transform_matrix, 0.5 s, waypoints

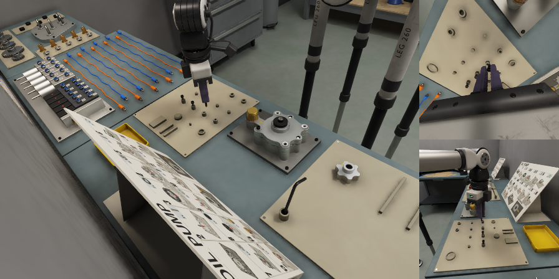R 667 -47 75, -1 0 -100, 37 93 -1, 9. Base. Camera 923 521 527, -28 -65 -71, -85 51 -13
matrix: -0.927 0.375 -0.006 0.667 0.375 0.927 -0.003 -0.047 0.005 -0.005 -1.000 0.075; gripper: 0.009
base: 0.000 0.000 0.000

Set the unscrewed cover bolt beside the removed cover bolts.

matrix: -0.867 0.497 -0.009 0.674 0.498 0.867 -0.001 -0.057 0.007 -0.006 -1.000 0.052; gripper: 0.007
